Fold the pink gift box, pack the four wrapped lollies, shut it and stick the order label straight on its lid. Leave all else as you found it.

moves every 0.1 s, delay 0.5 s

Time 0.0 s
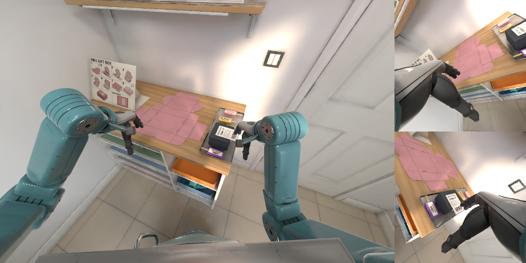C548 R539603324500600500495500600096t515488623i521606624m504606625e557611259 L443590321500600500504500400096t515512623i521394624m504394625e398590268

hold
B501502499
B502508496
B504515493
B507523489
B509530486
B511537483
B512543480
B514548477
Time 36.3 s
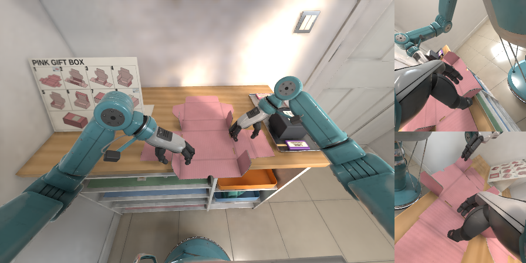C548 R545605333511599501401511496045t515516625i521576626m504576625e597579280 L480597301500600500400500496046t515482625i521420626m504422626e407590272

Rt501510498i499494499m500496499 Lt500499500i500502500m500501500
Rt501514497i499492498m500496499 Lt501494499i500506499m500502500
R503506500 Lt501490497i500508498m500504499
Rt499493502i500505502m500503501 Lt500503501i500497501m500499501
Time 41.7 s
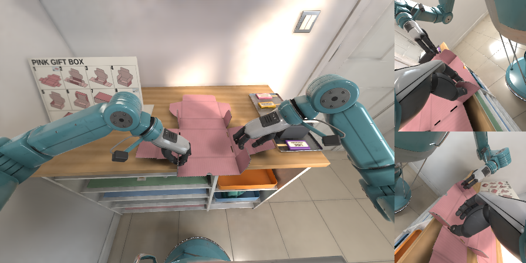C548 R538587309500598518400501495027t515526625i521568626m504568626e609579269 L481600301498600499400498496000t515459624i521447625m501448625e392567278

hold
L499499500t502484493i499511495m503507496
L499496500t501500500i500501500m500501500
R499502501 L499489501t500501500i500499500m499499500
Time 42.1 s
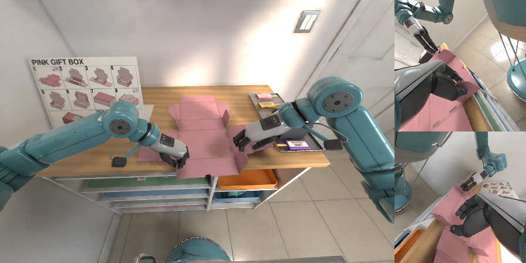C548 R538587308499598518400500495027t515526625i521568626m504568626e609579269 L480602301500600500400500496000t515459624i521447625m501448625e391567277

R498504502500499500500 L499481502t500501500i500498500m499498500
R495506504500498500500 L496471506t500501499i500498499m500498499
R493508505500498500500 L491467513500500502500t500502500i500497500m500498500
R494505504500498500500 L483479528500499504500t500509500i500492500m500491500
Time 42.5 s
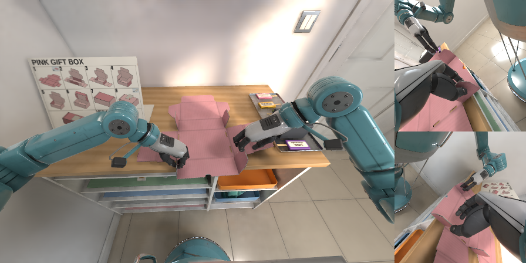C548 R538587308499598517400500495027t515526625i521568626m504568626e609579269 L480602301500600500400500495000t515460624i521447625m502447625e391567276

R498502502 L477496540499498506500t500511500i500489500m501488500
R499503501 L476509544499498506500t500509500i500491500m502490500
R499507500 L480516541500498505500m502495500
R499510500 L488527533i500498501e508504504
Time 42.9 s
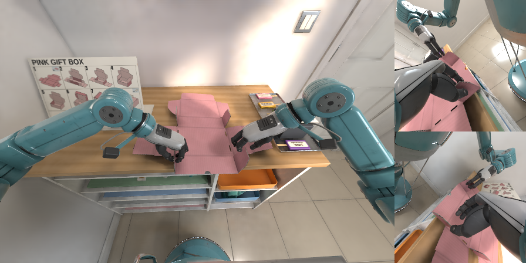C548 R536590310499598517400500493027t515526625i521568626m504568626e607581270 L478591304499600500400499495003t515463624i521444625m501445625e391562279

R499512500 L496536524m501500500
R499514500 L499537516501500501500
R499516499 L500532511
R499514499 L501525505
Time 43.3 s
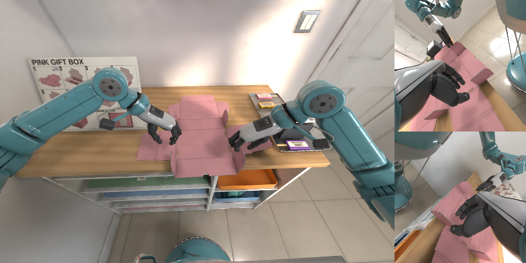C548 R536592310499598517400500492027t515526625i521568626m504568626e606581270 L468593321491600498401491493025t515473624i521433625m503433625e393560281

R500510500 L501518501
R500505500 L500509500
R500502500 L499507500
R500501501
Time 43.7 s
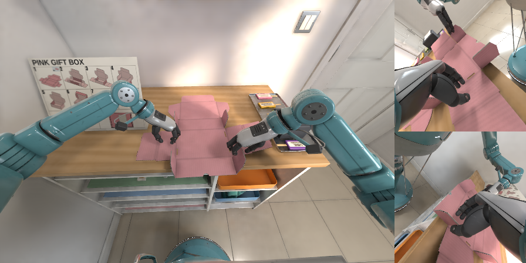C548 R535598310499598517400500492027t515526625i521568626m504568626e606584267 L467607329490599499401490492026t515474624i521432626m504433625e397565282

Li500497501
hold
Li500496501
Rt500506500i500494500m500494500 Lm501499501
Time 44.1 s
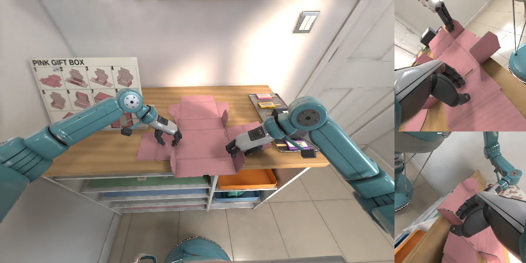C548 R535601311499598518400500492027t515526625i521568626m504568626e607585266 L468611330491600499401491492025t515474624i521435625m504433625e397567282

Li499495501
Rt500506500i500493500m500494500
Rt500506500i500493500m500494500 Li499494502
Rt500505500i500493500m500494500 Lm500499501
Rt500506499i500493499m500494499
Rt500506499i500493499m500494499 Li500493501
R500500501t500505500m500494500
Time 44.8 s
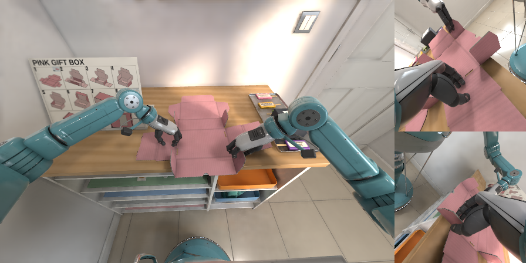C548 R535601311499598517400500492017t515531625i521562626m504563626e607585266 L468611330491600499401491492025t515474624i521435625m504433625e397567282

Rt501506498i500495498m500499499
R500500501t502519492i499487494m500496497 Li500492502
R500500501t504530484i498480489m501492494 Lm499498501
Rt504531483i498478488m501491494
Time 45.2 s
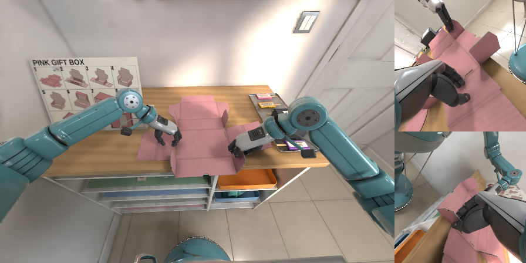C548 R535600311499598518400500492003t515537624i521554626m504555625e607585266 L468610330491600499401491492025t515474624i521435625m505433625e397567282

R496489500500500497500t504531484i498477488m501490495
R489471499501500491500 Li500492501
R481459499501500486500 Li500491501
R475456498501500485500e471462554
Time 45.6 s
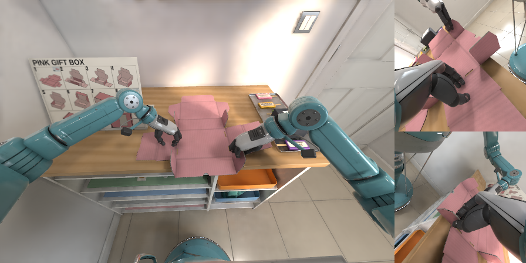C548 R535600311499598517400500492000t515539624i521553625m504553624e607585266 L468611330491600499401491492025t515474624i521434625m505433625e397567282

R471457498501500485500e471447552
R467460498501500485500e467438546 Li500491502
R463462498501500485500e461435539
R461465498501500485500e457433530
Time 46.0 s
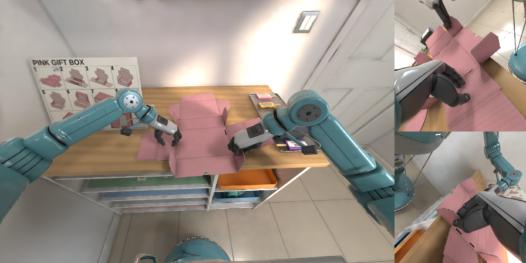C548 R532592310507598518401508492000t515540624i521552625m506552624e600580277 L468610330491600499401491492026t515474624i521434625m504433625e397566282

R464470498501500487500e458439520 L498505500499500500500i500491502
R470477499501500490500e465452510 L497503499500500497500
Re486469502 L496497499500499494500m500501500
R503501502500500503500 L495488498501500491500
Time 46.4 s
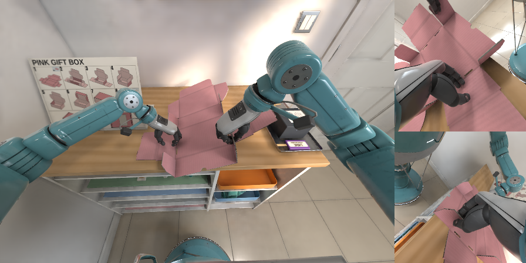C548 R520575309529594520405531492000t515541623i520552625m506553625e586555297 L468611330491600500401491492026t515474624i521433625m504432625e397566282

R523514504500500509500 L497477500501500488500i501496500
R536525504499499513500 L500468503501500488500i501500500
R541532504499499515500 L508463510500500492500i500502499
R541537503499500516500 L517460519500500498500i500506499
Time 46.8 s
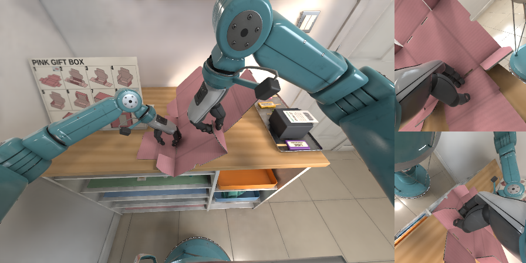C548 R507563308546587521412548493000t515541623i520552625m506553625e572534302 L467610330494600499400494492028t515474624i521430626m504431626e395567280

R536540502499500515500 L519467530500500503500i499506499e529476529
R531542501498500515500t505529485m499488493 L513481540501500506500e535475529
R524541502498500513500 L506492543502500507500
R519538502499500512500 L502499541502500507500i500501500
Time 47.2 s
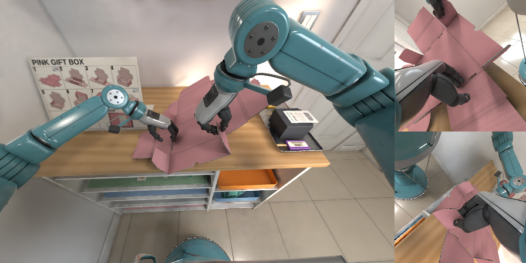C548 R517571309533592520407535492000t515541623i520552625m506553625e593545295 L467599330510599501401510492030t515474624i522426627m504432626e393566279

R513530501500500509500 L500502530502499505500
R508521501500501506500 L500502514501499503500
R503512500500501504500
hold
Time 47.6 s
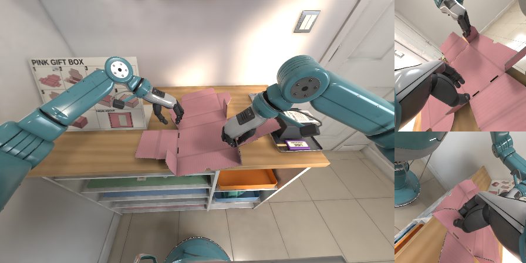C548 R530588310511598518401513492000t515541623i520552625m505553625e613558277 L473588344506600501400506493027t515474624i521432626m504432626e407556290

hold
hold
hold
hold
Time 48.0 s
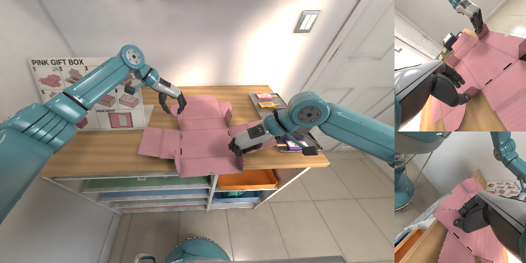C548 R535599311500598518400501492000t515541623i520552625m504553625e618561268 L473588354500600502400500492027t515474624i521433626m504432626e415553294

L499501500
hold
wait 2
L504509500
L508518501
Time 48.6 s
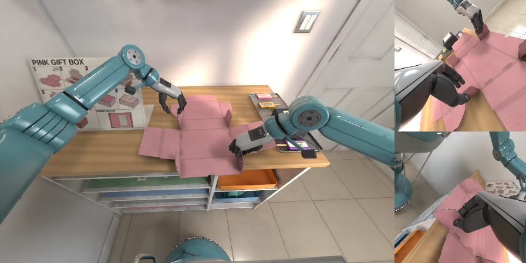C548 R535600310499598518400500492000t515541623i520552625m504553625e618561268 L473588354500600503400500492027t515474624i521433626m504432626e414553294

L508521501
L506518501
L503516501
L501513500
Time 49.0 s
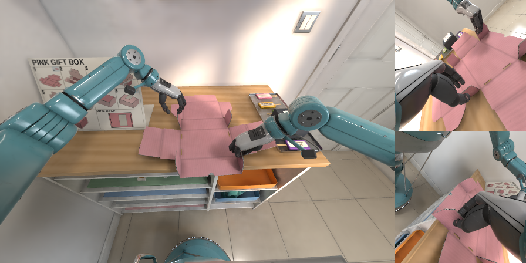C548 R535600310499598518400500492000t515541623i520552625m504553625e618561268 L473590354500600503400500492027t515474624i521433626m504432626e415554294

L501507500
hold
hold
hold
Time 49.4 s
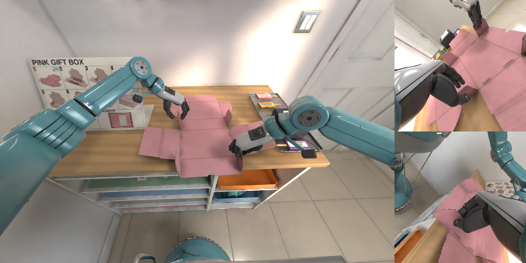C548 R535600310499598518400500492000t515541623i520552625m504553625e618561268 L476598355500600503400500492027t515474624i521433626m504432626e417558294

R501500501 Lt500497501i500506500m500506500
R501500501499500500500 L500499500501500500500
R502500501 L501499500t500496500i500506499m500506499
R502500501 Lt500495500i500506500m500506500
Lt500495500i500505500m500506500
R502500501499500500500 Lt500495500i500505500m500506500
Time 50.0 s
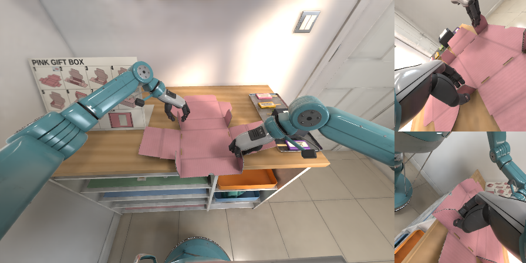C548 R535600310499598518400500492000t515541623i520552625m504553625e619561268 L476599355500600503400500492026t515474624i521433626m504432626e417559294

R502500501 L500499499501500500500t500495500i500506500m500506500
R502500501 Lt500495500i500506500m500506500
R502500501 L501499500t500495500
Lt500498499m500502499
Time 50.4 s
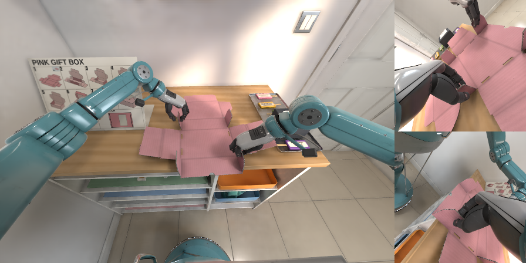C548 R536600311499599517400500492000t515541623i520552625m504553625e619561268 L476599355500600504400500492013t515469625i521441626m504441626e417559294

R498499500499501499500t505528486 L498500500500501500500t501486495i499509496m501505497
R493499498499502499500 L495500500t503474488i498517491m501509494
R488500497500502500500 L492500500500502500500t504466482i498522488m501512493
R485501496500503500500 L490500501500503500500t504467483
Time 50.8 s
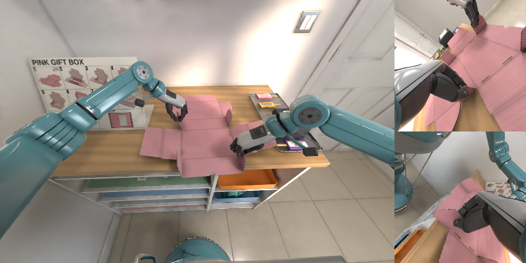C548 R536600311498599516400500492000t515541623i520552625m504553625e619561268 L477599355500600505400500492002t515464625i521447626m504447626e416559293

R484501495500503500500 L489500501500503500500
R483500495500503500500 L488499502500502500500
R483500495500503500500 L486499501500503500500
R484500495500503500500 L484500501500504500500
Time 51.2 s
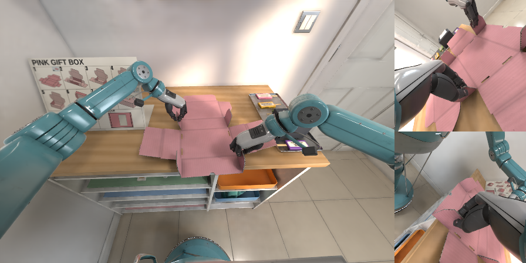C548 R535600311499599516400500494000t515541623i520552625m504553625e617562270 L476599355500600505400500493000t516462624i524449625m504449625e416559293

R484499494500503500500 L484500502500504500500
R483499494500503500500 L485500502501503501500
R483499494500503500500 L487500501501502501500
R483499495500503500500 L489500501500502500500
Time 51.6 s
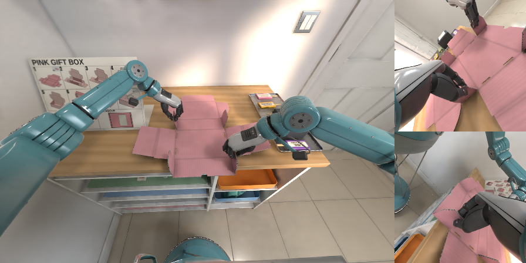C548 R528600309500599516400500498000t515541623i520552625m504553625e614564273 L471599355500600505400500497000t515461624i521449625m502449625e414558293

R484500495500503500500 L490500501500502500500
R486500495500502500500 L491499501500503500500
R491500497500501500500 L494499500
hold
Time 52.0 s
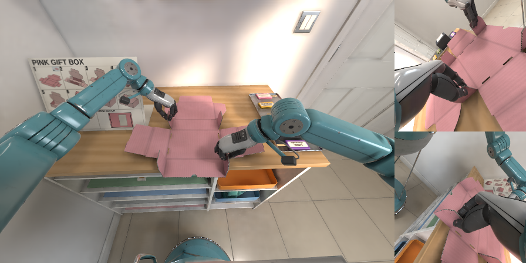C548 R521600307501599516400500502000t515540623i520552625m504553624e609566277 L464599356500600505400500503000t515461624i521449625m502449625e413558292

hold
hold
hold
R502502502497500500500 L500502499502499501500e493500497
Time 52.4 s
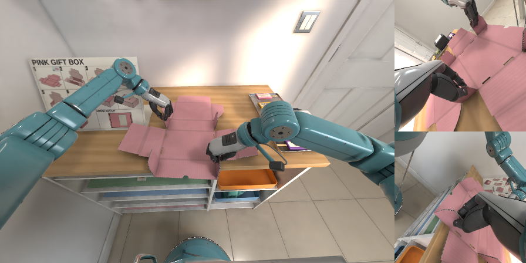C548 R514600305501599516400500506000t515540623i520552625m504553624e605568281 L460599356501600505400501506000t515461624i521449625m502449625e412557292

R503503505494499500500 L500504497505498501500e485503493
R503503508490498500500 L499504493511498500500
R502504511486499500500 L499505490516499499500
R502504514482500500500 L499505487519500499500
R502505516479500501500 L499506486521500499500
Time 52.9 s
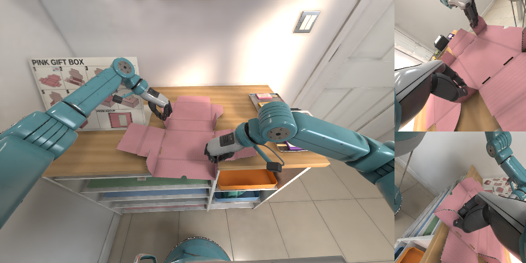C548 R514600305501599515400500506000t515540623i520552625m504553624e605568280 L460599356501600505400501506000t515461624i521449625m502449625e411557292

R502506517478500501500 L499507485522500499500
R501507517479500500500 L499508485521500499500
R501509516484500499500t504531484m500491496 L499509485516501499500
R501511515489501499500 L499509485510501500500t505468484m503512493
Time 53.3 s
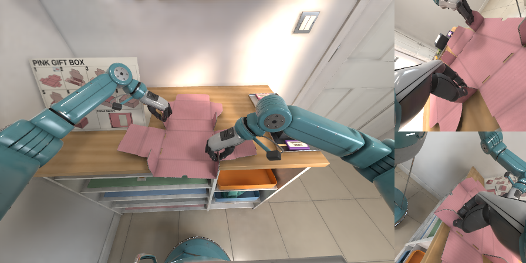C548 R515600308500600499400500504000t515540623i520552625m504552624e602568284 L460599354501597524400500504000t515461624i521449625m502449625e399562285

R502513514494501499500 L499510485505500500500
R502514514497500499500 L499512485503500500500
R502515513498500499500 L499513486
R502516512 L499514487
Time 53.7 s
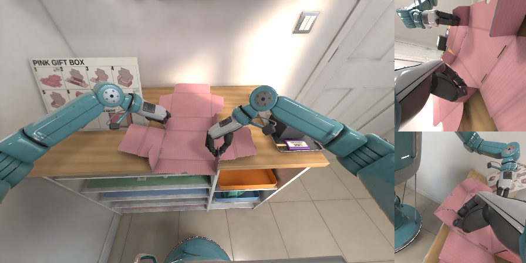C548 R515599313498595469400499504000t516540623i520552625m504552624e595568289 L460599349502585553400500504000t514461624i521449625m502449625e387567274

R502514508500500499500 L499512491498500500500
hold
hold
hold
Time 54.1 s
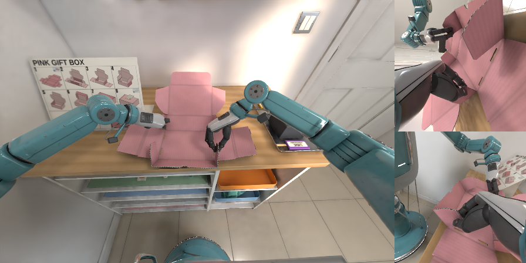C548 R515601318498592461400499504000t516541623i521552625m503553625e591569291 L460601344503579561400500504000t514461624i521449625m501449624e383569268

R501511503499498499500 L500512495499499501500
R501515507498497499500 L500516490499498501500
R501517509497497499500 L499518488499497500500
R501517508496498499500 L499517489500497500500
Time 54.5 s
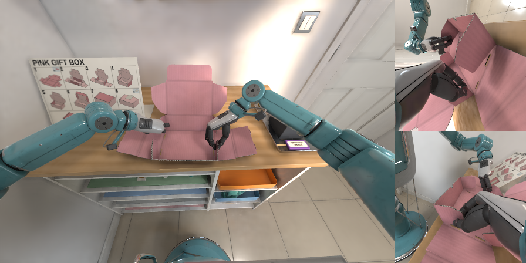C548 R515602321497592460400499505000t516540623i520552625m503553625e589569291 L460602341503578562400501504000t513461624i521449625m501449624e382569266

R501515506496499499500 L499517491e496503493
R501513504496499499500 L499516493500499501500
R501512503496499499500 L499514494
R501512502496500499500 L499514495500500500500t508468483i498522488
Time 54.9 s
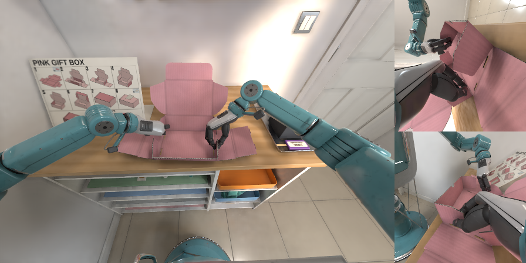C548 R515604323498591458400499502000t516540623i520552625m503552625e586569293 L460604339502577563400500503000t513461624i521450625m501449624e381571264

R500512502497500499500 L499513496502500500500
R500512502498499499500 L499514496502499500500
R501512501499499499500 L499512497503499500500
R500511501 L499511497504500501500
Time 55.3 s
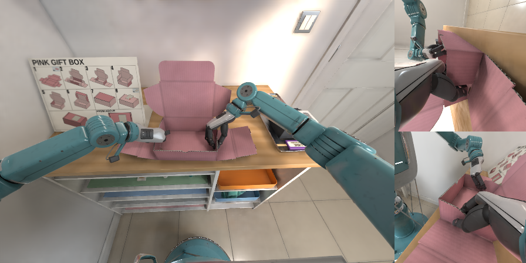C548 R515608325499587451400499501000t517540624i520552625m503552625e581570294 L460608336501575566400500501000t512461624i521450625m501449624e380572261

L499511497503500501500t507468484i498521489m503510495
hold
hold
R501509501t501524489i499484492m502494496
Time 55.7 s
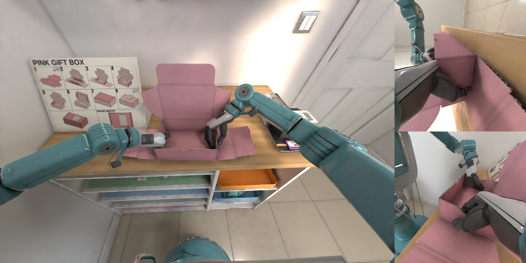C548 R515609326499585447400499501000t518540624i521552625m503552624e579570295 L460610335501571571400501501000t512461624i520450625m501449624e379574259

R501508501t500508497i500494498m501498499
R501506501501500499500t500499500i500501500m499500500 L499513497
R501504500502500499500t499499500m499501500
R501501500t499498500i499501500m499502500
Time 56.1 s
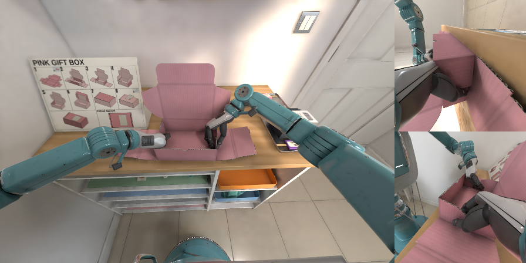C548 R515609326499585447400499501000t518540624i521552625m503551624e578570295 L460610335501569573400501501000t512461624i521450625m502449624e379574259

R500500501501499499500i500502499m500503500 L498513498
R500498501t499495500i500506500m500508501
R500495500502500500500t498489500i500514500m500515501
R499483498505500500500t497484500i500517500m501518500e511491500
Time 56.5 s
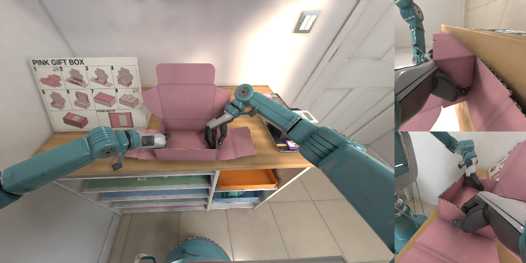C548 R515609326499586448400499501000t519538624i521553625m503552624e579570295 L460610335501569572400501501000t512461624i521450625m502449624e379574258

R499472497509499500500i500513500m501513500e516486500
R499465497513500500500e519484499
R501465497515501500500
R507470500515502503500
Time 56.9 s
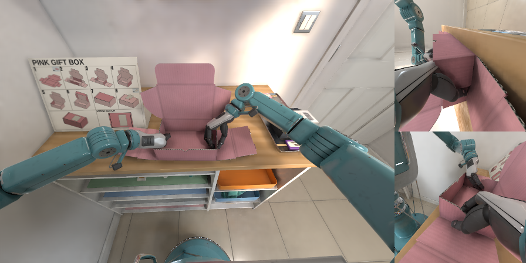C548 R516608326500587450400500501013t518533624i521561625m503561625e580570295 L460610335501569572400501501000t512461624i521450625m502449624e379574258

R514477503515504507500
R521486506513506510500 L498513498
R526492507511506512500
R527496508510507513500
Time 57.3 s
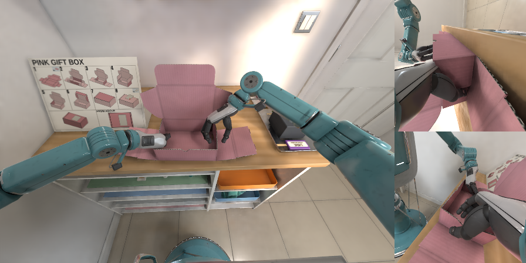C548 R516595325500594467400500501038t516521624i521573625m504574625e588564294 L460610335501569572400501501000t512461624i521450625m502449624e379574258

R528497507511507514500
R530500506510507514500
R534504505509507514500
R541511504507506515500e526506461
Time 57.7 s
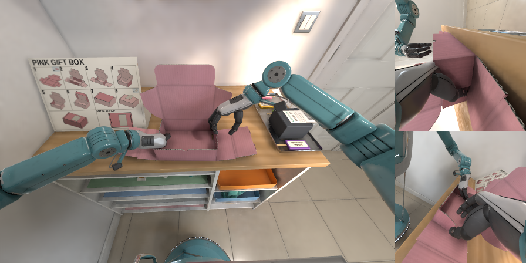C548 R523588327485598487401486507039t515520624i521573625m504574625e601564286 L460610335501569572400501501000t512461624i521450625m502449624e379574258

R545518502504505516500e521507462
R539526501503505514500e513511469
R528533501502503511500e504515478
R511535501501501506500e497516489
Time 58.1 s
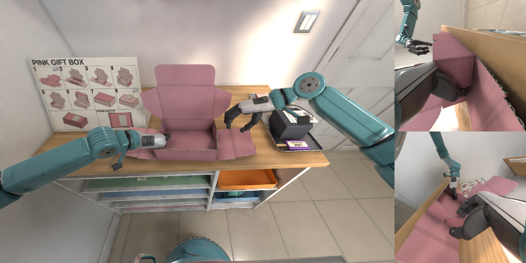C548 R536587331465594504407465514039t515520624i521573625m504574625e614567271 L460610335501569572400501501000t512461624i521450625m502449624e379574258

R495532501500500503500e492516498
R483518501500500504500
R478501500501500506500
R480485500502500508500
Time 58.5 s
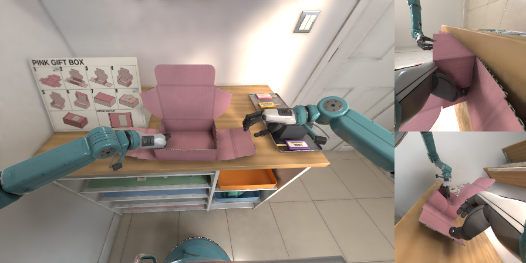C548 R551597331447584512418446517039t515520624i521573625m504574625e620572258 L460610335501569572400501501000t512461624i521450625m502449624e379574258

R485479500502500510500
R491484500502500507500t500500501
hold
R499499500500500501500
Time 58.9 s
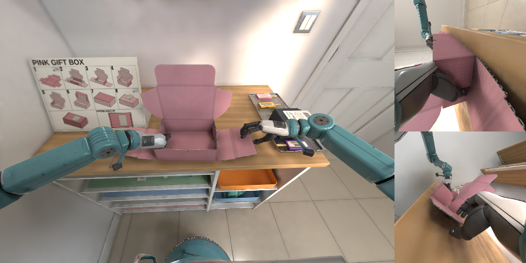C548 R546604331441580513422440517039t515520624i521573625m504574625e616578258 L460610335501569572400501501000t512461624i521450625m502449624e379574258

hold
R500501501
hold
Rt500504500i500498501m500498501
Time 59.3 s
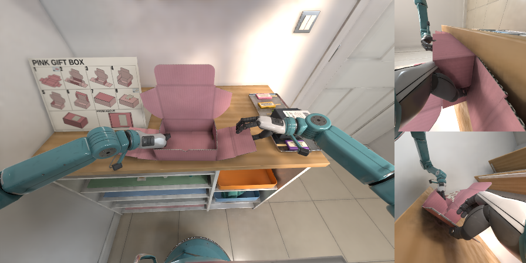C548 R542598331434574515428432515039t515519625i521573625m504574625e616579258 L460610335501569572400501501000t512461624i521450625m502449624e379574258

R499500500t500506500i500496501m500496501
Rt500501499i500495500m500495500
R499500500i500493500m500494500
R498500500i500493500m500494500
Rt500499500i500494500m500495500
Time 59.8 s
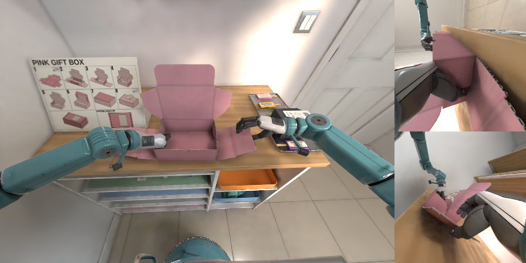C548 R542598331433573514429432515039t515520625i521573625m504574625e615580258 L460610335501569572400501501000t512461624i521450625m502449624e379574258

R499500500i500493500m500494500
R499499500500500501500i500493500m500494500
R500499500i500493500m500494500
Ri500493499m500494499
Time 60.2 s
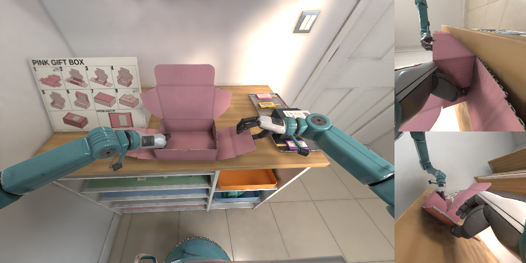C548 R542598331433573514429432515030t515522624i521567626m504568626e616580258 L460610335501569572400501501000t512461624i521450625m502449624e379574258

R499500500i500493499m500494499
Rm500495500
R499500500m500496500
Rt500505500m501500500
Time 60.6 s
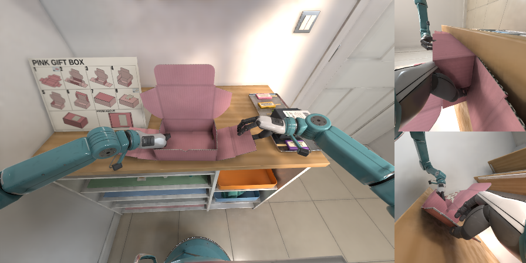C548 R542597331433573514429431515023t515521624i521558626m504560626e616580257 L460610335501569572400501501000t512461624i521450625m502449624e379574258

R499499500t501516497i500492497m501498498
R494494500500499499500t502527492i499485492m501494496
R487488500500497498500t503531488i498482490m500491495
R480483501499495495500t503525490
